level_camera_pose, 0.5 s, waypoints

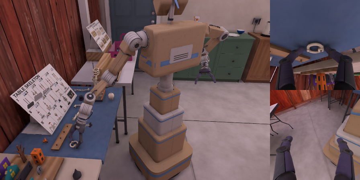R 575 718 1281, -16 51 -85, -91 26 33, 126, tips 0 -74 146, 0 74 147. L -387 865 771, -36 86 -35, 71 0 -71, 59, tips 0 36 146, 0 -40 147. Base. Camera 881, 0 53 85, 100 1 0
R644680570484551415409526533126t500500500i500500500 L403716443464586465571500429059t500500500i500500500 B500500500

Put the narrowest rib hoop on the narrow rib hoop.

L403717443465587465571501430050t500490500
